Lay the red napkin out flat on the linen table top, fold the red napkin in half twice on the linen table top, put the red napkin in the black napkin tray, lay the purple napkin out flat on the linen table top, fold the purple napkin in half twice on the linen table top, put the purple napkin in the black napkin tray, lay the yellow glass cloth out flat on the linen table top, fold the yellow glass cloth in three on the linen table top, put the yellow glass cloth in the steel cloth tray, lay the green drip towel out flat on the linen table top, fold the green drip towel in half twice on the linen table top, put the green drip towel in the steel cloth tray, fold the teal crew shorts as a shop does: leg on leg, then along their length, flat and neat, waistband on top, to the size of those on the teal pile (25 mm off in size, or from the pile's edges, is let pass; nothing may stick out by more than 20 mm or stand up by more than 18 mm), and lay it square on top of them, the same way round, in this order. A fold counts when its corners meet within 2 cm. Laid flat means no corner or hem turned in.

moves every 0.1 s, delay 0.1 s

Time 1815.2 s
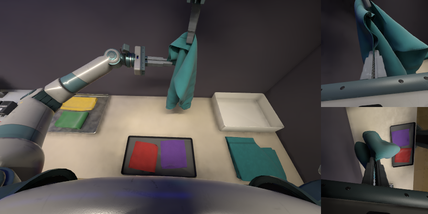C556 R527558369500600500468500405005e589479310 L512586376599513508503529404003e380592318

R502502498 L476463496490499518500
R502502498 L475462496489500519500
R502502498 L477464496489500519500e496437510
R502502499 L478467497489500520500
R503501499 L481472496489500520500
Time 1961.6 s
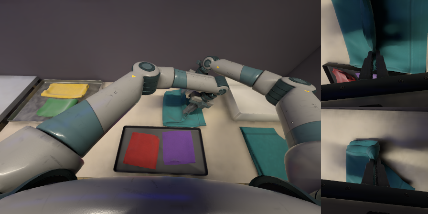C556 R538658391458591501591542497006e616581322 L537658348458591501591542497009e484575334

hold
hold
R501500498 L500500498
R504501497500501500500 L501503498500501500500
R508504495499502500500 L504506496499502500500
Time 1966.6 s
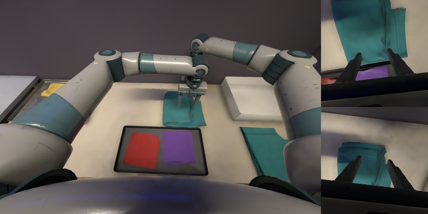C556 R544640394500600500600500493085e604563333 L535640349500600500600500493085e451569344

R452498501500500499510 L451499501500500500510e454498503
R445498501e456500516 L444499501
R443498502501500500505 L443499501500500500505
R451498501 L451499500
R462499500 L462499500
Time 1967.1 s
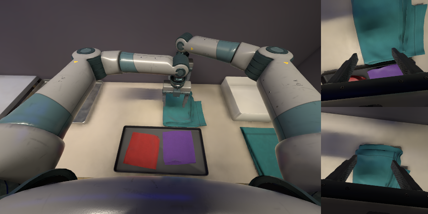C556 R525640394500600500600500493101e591563338 L516640350500600500600500493100e433568345

R477499499 L477499499
L489499499
hold
L499499499
hold
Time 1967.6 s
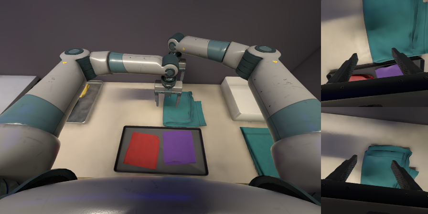C556 R517640394500600500600500493101e583563340 L508640350500600500600500493100e423568344

hold
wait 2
L501499499
hold
L501499499
hold
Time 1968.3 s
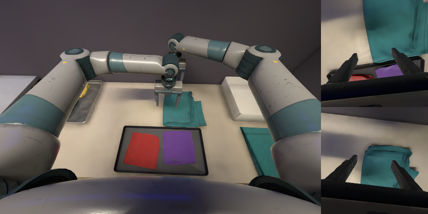C556 R517640394500600500600500493101e583563340 L508640350500600500600500493100e424568344

hold
L507502493500499500491
L516506487500499500473
L527513479500498500500
L536518474500498500484
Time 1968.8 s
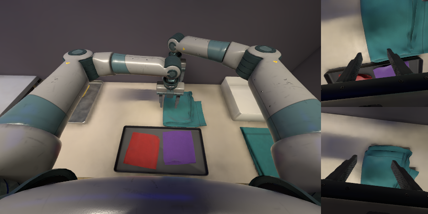C556 R517640394500600500600500493101e583563340 L511641348500600500600500494073e426569344

L541523472500498500500
L543526474500498500492
L544529476
R499499499 L542531479500499499496e543521493
L532531484
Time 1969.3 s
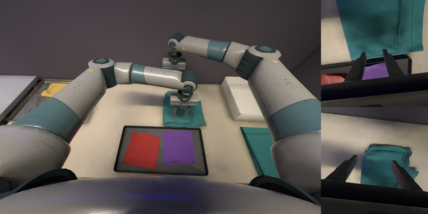C556 R517640394500600500600500493101e583563340 L528652338499600499600501497045e442577343

L519530490
L508528495
L502526498
L500522500501500500500
L499516499
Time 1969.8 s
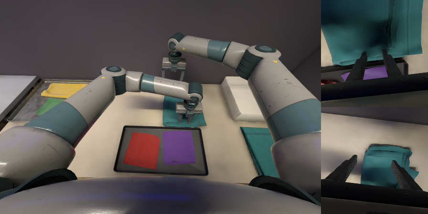C556 R517639395500600500600500493101e583563340 L535664335500600499600500497045e451584341

L499511499
L499507499
hold
hold
hold
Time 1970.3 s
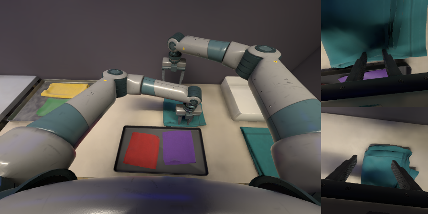C556 R517639395500600500600500493101e583563340 L535667335500600500600500497045e452587340

L499502500
L499503500
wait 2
L499498499
L499492499
L499484500
L499476502
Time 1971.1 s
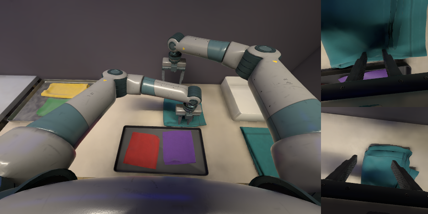C556 R517639395500600500600500493101e583563340 L535667335500600500600500497045e451587340

L499468506
L498463510e497476507
L497466512
L497471513
L498482509
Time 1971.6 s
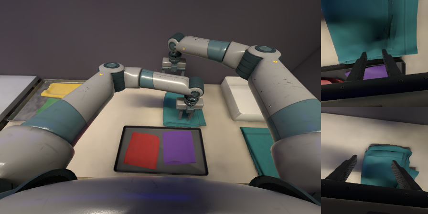C556 R517640395500600500600500493101e583563340 L535656338500600500600500497045e450579342

hold
hold
hold
hold
L481499499500500500493
L462499500500500500485
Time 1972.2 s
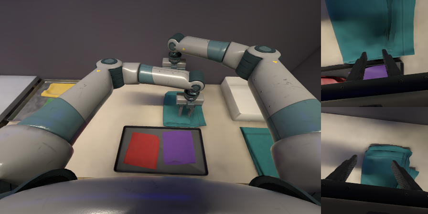C556 R517640395500600500600500493101e583563340 L534651340500600500600500497045e450577343

L447500501
L445500501e446498501
L460500500
L478499499
hold
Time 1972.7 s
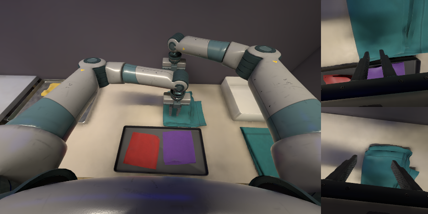C556 R517639395500600500600500493101e583563340 L517651341500600500600500497030e433576343

hold
hold
hold
R500508499500498500469 L500503497500500500503
R501519498500497500460 L501507493500500500496
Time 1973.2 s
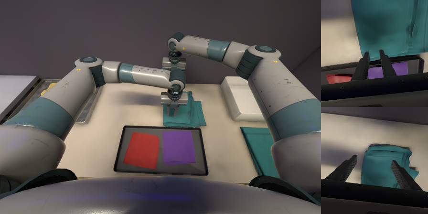C556 R517639395500600500600500493101e583563340 L515651341500600500600500497030e431575343

R504537499500497500460 L503513488
R506548499500498500465 L504517486
R506550500 L503521487
R504544500500499500500 L501523491
R502535500 L500524495
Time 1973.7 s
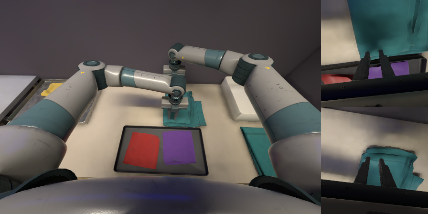C556 R519655395500600500600500496026e581572339 L516657337500600500600500497026e432581342

R501529499 L500525497
R500522499 L500522499
R499517499 L501518499
R499511499 L500512499
R499507498 L499508500
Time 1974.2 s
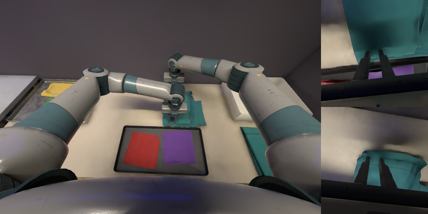C556 R519666395500600500600500497026e579578338 L517666336500600500600500497026e433586340

L499505500
R500502499
hold
hold
hold
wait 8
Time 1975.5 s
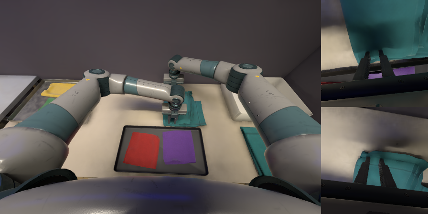C556 R519667395500600500600500497026e579578338 L517667337500600500600500497025e433587341

hold
hold
hold
hold
R500501499
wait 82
R500496499 L499497499
R500490499500500500505 L499492499500500500503e499493502
R499482498 L498483500
R496474497500500499525 L496476502500500499529
R489470494500503495500 L488471504500500496500
R481470491500505492511 L478470505500500492511
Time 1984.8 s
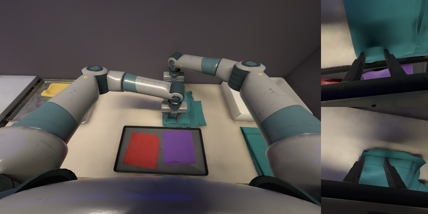C556 R519662394500600500600500497055e580576338 L516662337500600500600500497055e432584341

R476476489500506491500 L472475506500500491500
R477483491500505492500 L472483506499500492500
R484490493 L482490504
R493495496
hold
